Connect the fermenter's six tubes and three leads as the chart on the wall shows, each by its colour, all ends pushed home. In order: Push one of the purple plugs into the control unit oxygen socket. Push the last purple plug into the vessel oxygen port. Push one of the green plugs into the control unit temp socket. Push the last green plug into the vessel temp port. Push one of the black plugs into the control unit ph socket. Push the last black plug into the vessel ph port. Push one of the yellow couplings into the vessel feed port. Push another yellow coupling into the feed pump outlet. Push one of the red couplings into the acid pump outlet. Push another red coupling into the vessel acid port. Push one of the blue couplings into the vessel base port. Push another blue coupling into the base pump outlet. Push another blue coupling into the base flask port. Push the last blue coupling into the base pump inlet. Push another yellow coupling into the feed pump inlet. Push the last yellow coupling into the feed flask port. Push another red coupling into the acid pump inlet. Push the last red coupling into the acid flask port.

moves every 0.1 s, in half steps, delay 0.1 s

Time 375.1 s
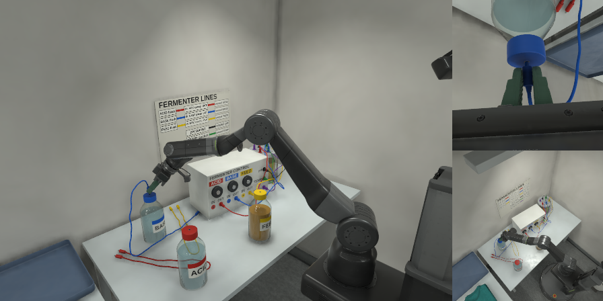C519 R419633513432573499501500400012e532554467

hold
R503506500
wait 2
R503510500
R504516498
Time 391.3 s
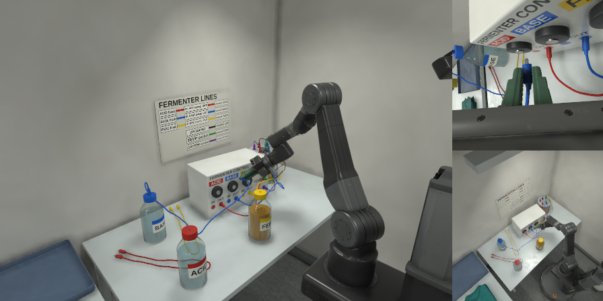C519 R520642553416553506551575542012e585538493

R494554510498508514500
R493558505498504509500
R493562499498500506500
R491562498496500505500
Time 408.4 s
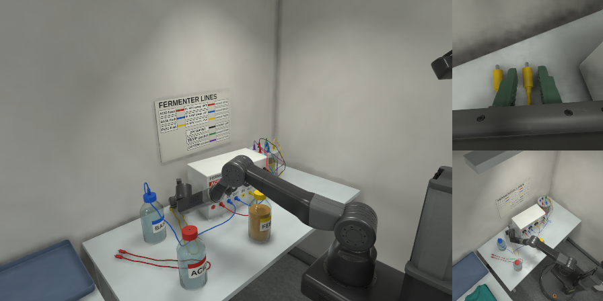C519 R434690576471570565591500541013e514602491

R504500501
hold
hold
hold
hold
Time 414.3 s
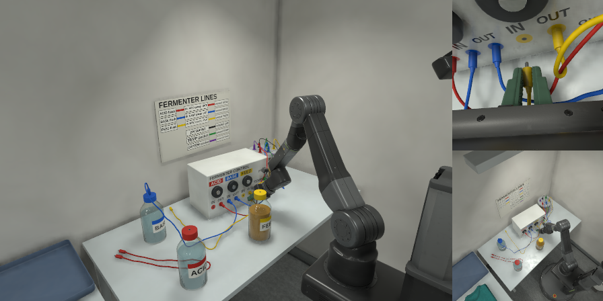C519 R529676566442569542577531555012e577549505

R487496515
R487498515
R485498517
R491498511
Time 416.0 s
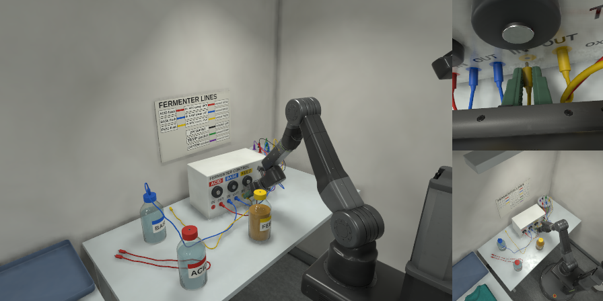C519 R525676571442570542578531555012e575551506

hold
hold
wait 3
R497498500
R495498503
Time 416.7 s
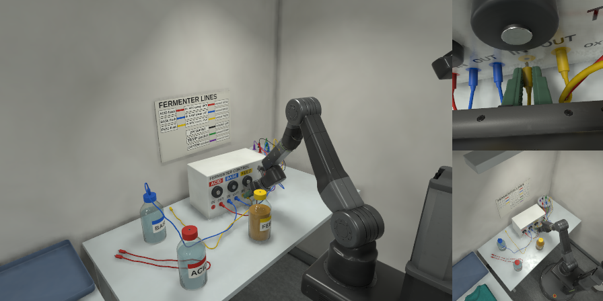C519 R525676571442570542578531555012e575551506

R496498505
R496498505
R495498503
R495500503
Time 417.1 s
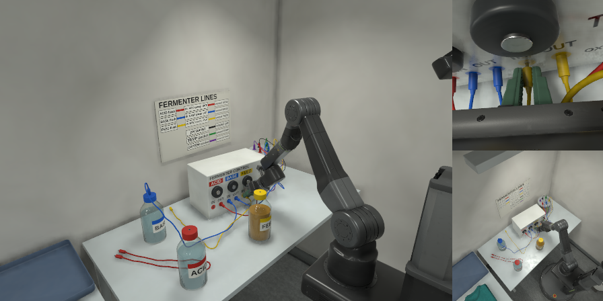C519 R524676573442570542578531555012e574551506

hold
hold
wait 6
R493498505
R492498509
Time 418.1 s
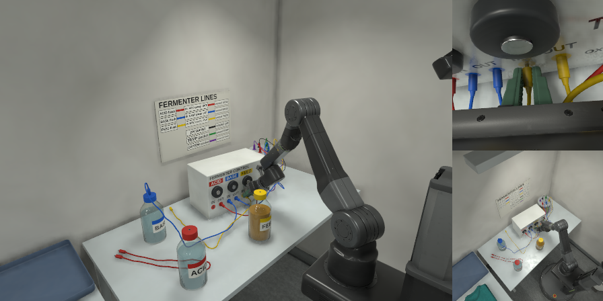C519 R524676573442570542578531555012e574551507

R489498512
R488498514
hold
R493498508
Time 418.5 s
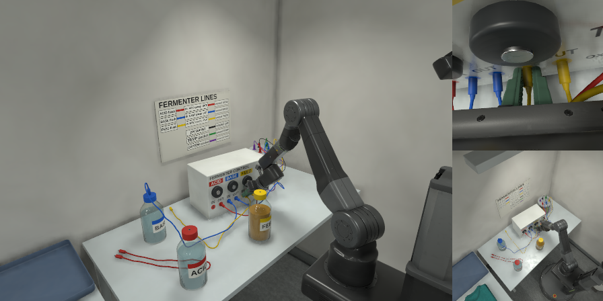C519 R523676574442570542578531555012e573552507

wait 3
R495498503
R497498500
R498498496
R501496493
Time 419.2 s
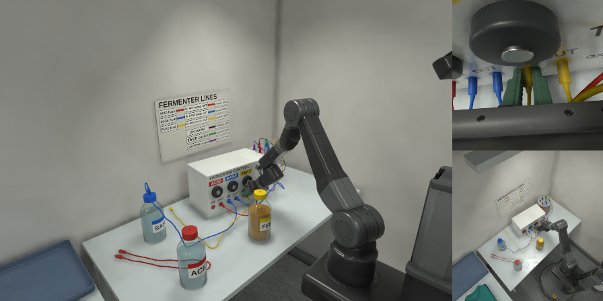C519 R523676574442570542578531555012e573552507

hold
hold
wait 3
R501496496500498500514
R500498497500498500510
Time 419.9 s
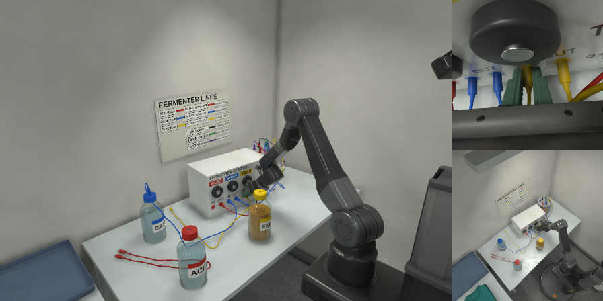C519 R523676574442570543578531555012e573551507

hold
hold
hold
hold
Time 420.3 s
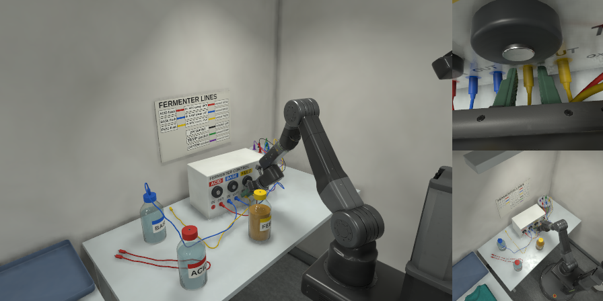C519 R523676574442570542577531555022e573552507

hold
hold
R504494495
R507490492
R515482486
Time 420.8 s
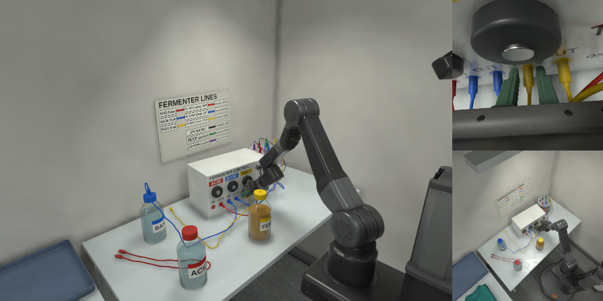C519 R524675574442570542577531555022e574551506

R523478480
R529474473
R531470468
R529472470
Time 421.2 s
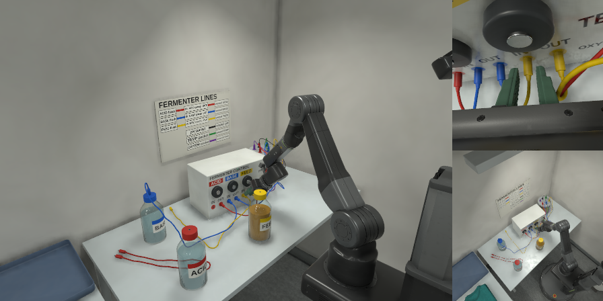C519 R529670569442570542577531555022e579545501

R524476476
R519484485
R511490491
R505496494
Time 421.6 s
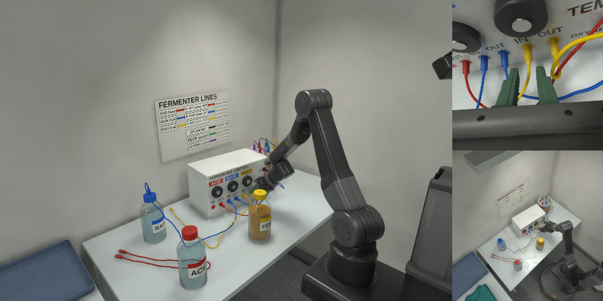C519 R534666565442570542577531555022e582541497

hold
hold
R495490493500500500508
R489478488498500499500
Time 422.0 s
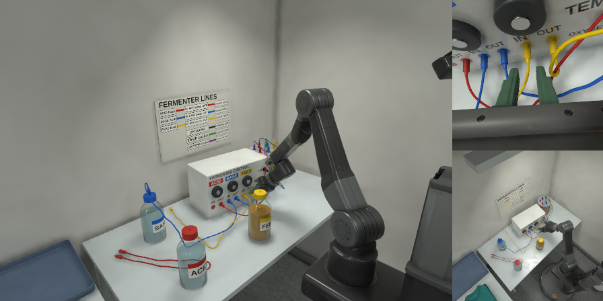C519 R534665564442570542577531555022e582541496

R479462476497498495500
R469450465497498492500
R462436456495498490500
R456428453494496489500
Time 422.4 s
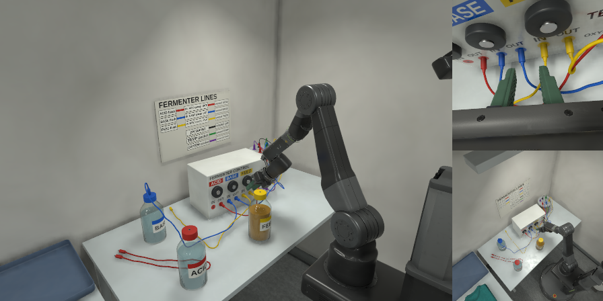C519 R528654557445574539578529556030e579534483

R450432451494496489500
R444442448495496488500
R440452447496496486500
R436460446496496486500
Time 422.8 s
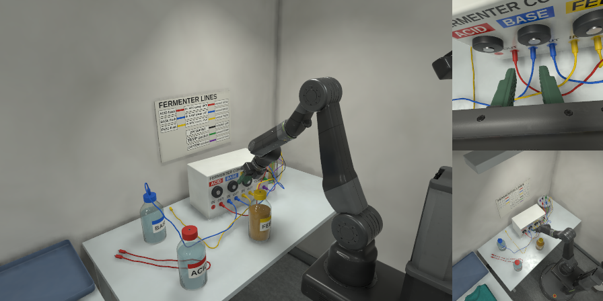C519 R515641546451581534578523558030e577529468

R431466448498496487500
R429474448501496487500
R425484450503496487500
R421490454505498488500
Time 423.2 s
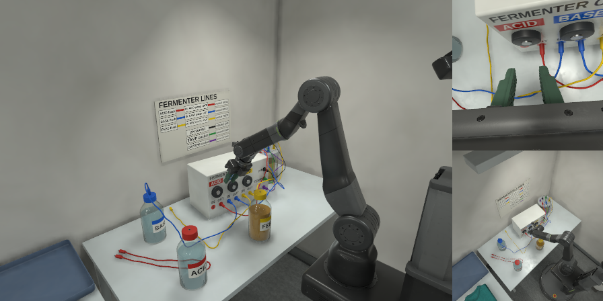C519 R499636535459585533579515560030e572529461

R415496463506500490500
R413502472507500492500
R411510489510502495500
R414516507511504496500
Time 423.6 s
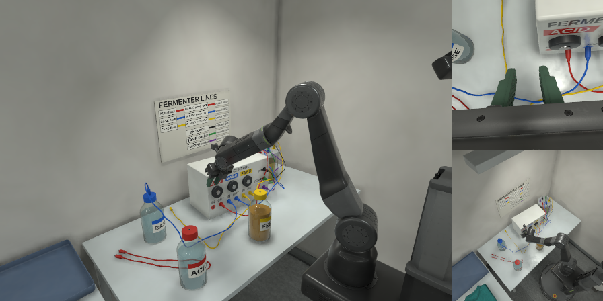C519 R479636529466586538580506560030e560534460

R415526524511504499500
R419532535511504502500
R422538540511504502500
R425544543513504503500
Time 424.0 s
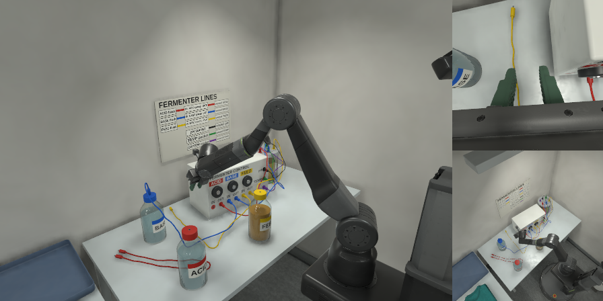C519 R461644536468583546582500557030e543545466

R432550550510504506500
R440554553509504508500
R445556556509502508500
R447556554511502509500
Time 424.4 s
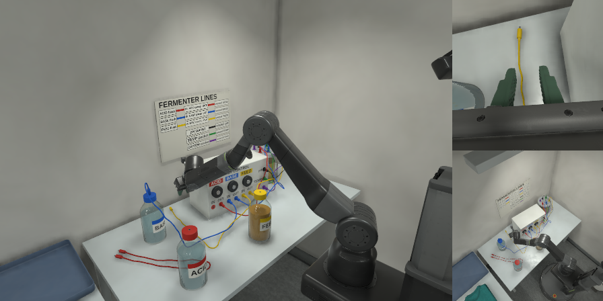C519 R446656547466578553584499555030e529560473

R451552553509502508500
R455550548508502507500
R462546546506502505500
R468544546506500505500
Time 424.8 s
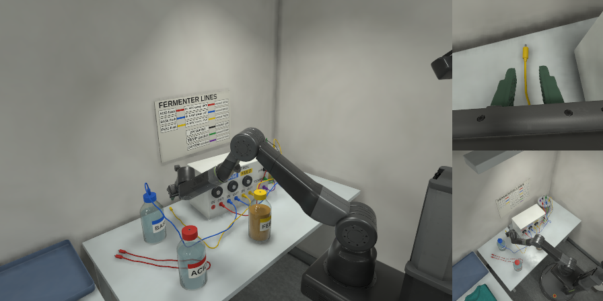C519 R435668557464573558585500553030e520576480

R476536540
R481530531503500503500
R487518521
R494512510
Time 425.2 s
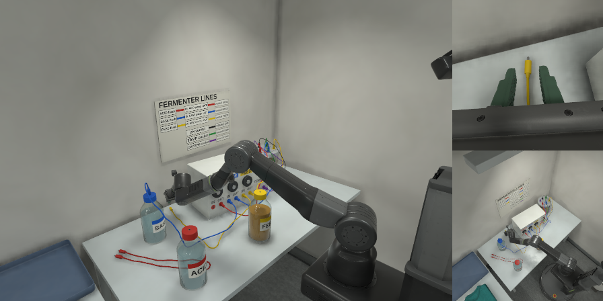C519 R430675564463571560585500553030e516587484

hold
hold
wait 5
R502496501
hold
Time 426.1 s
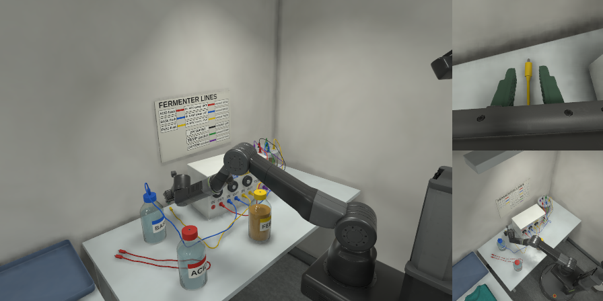C519 R429675565462571560585500553030e516588485

R504498501
hold
hold
R500502500
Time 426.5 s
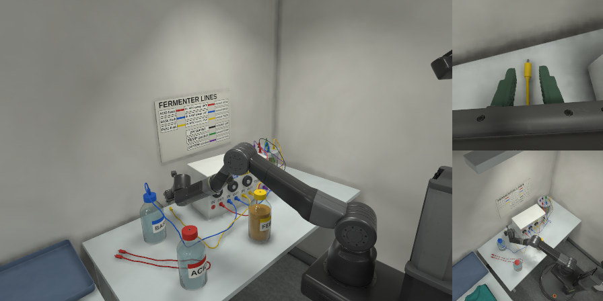C519 R429675565462571560585500553030e516588485

R499508502
R498520506
R495528512502500501500
R494536516
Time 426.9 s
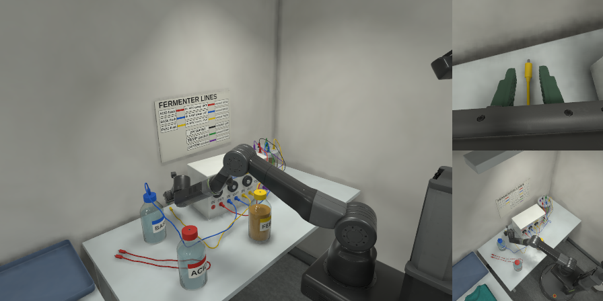C519 R429679566462571560585500553030e515592486

R494536516
R494534513499502502500
R495526509
R498516506
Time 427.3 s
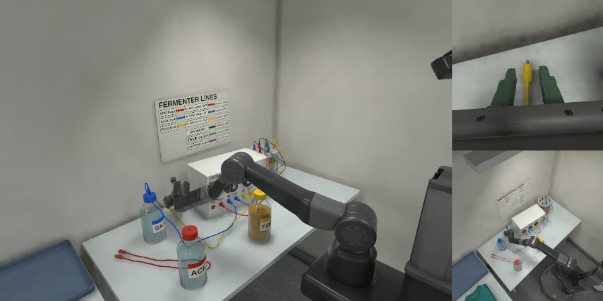C519 R426687569462571560585501553030e513600488

R499510504
R499504504
R500502503
hold
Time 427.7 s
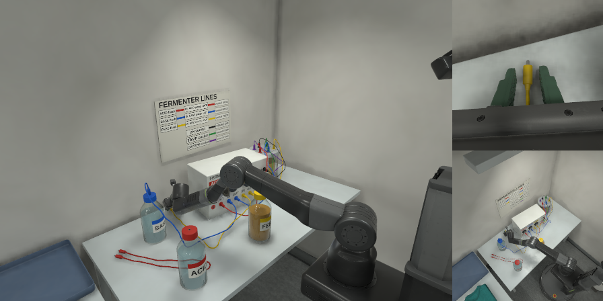C519 R426689570462571560585501553030e512603488

hold
R501498498
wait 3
R503500500
R503504500
hold
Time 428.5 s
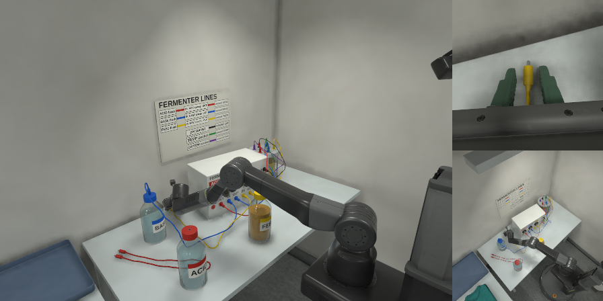C519 R426690570462571560585501553030e512604488

R503500500
hold
hold
R503498500500500500470
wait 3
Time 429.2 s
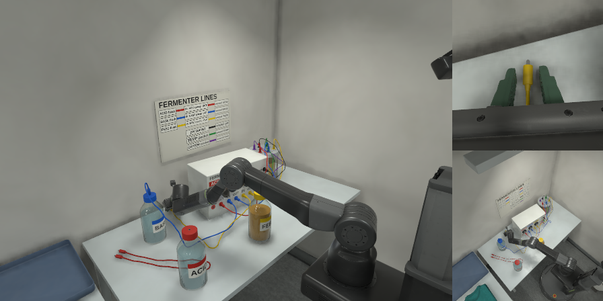C519 R426690570462571560585500553030e512604488

hold
hold
hold
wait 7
R503492497
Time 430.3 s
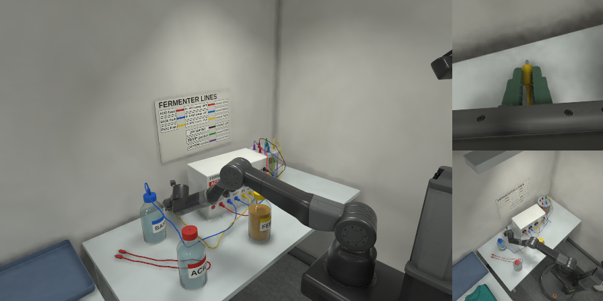C519 R426690570463571560585500553012e512604488

R505486494
R508472488
R513458482
R520440475500498500500
